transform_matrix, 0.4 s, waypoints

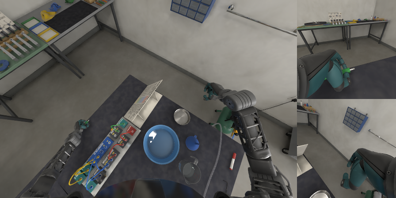R 469 -348 381, 4 16 -99, 97 -24 0, 12, tips 17 28 107, 17 66 107, 7 44 74, -10 41 66. L 343 553 33, 41 -28 -87, -57 -82 0, 2, tips 17 -34 106, 19 -57 108, 7 -44 64, -10 -42 57. Base. Head 0 69. Camera 216 0 947, 36 0 -93, 0 -100 0
right matrix: 0.240 0.970 0.043 0.469 0.957 -0.244 0.158 -0.348 0.164 0.003 -0.986 0.381; gripper: 0.012; thumb: 0.017 0.028 0.107; index: 0.017 0.066 0.107; middle: 0.007 0.044 0.074; ring: -0.010 0.041 0.066
left matrix: 0.714 -0.566 0.413 0.343 -0.491 -0.825 -0.281 0.553 0.500 -0.002 -0.866 0.033; gripper: 0.002; thumb: 0.017 -0.034 0.106; index: 0.019 -0.057 0.108; middle: 0.007 -0.044 0.064; ring: -0.010 -0.042 0.057
base: 0.000 0.000 0.000
head: 0.000 1.200

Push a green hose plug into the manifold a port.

right ring: -0.010 0.041 0.065
left matrix: 0.714 -0.566 0.413 0.348 -0.491 -0.825 -0.282 0.550 0.500 -0.002 -0.866 0.038; gripper: 0.000; thumb: 0.018 -0.042 0.103; index: 0.020 -0.049 0.104; middle: 0.007 -0.045 0.063; ring: -0.011 -0.043 0.056
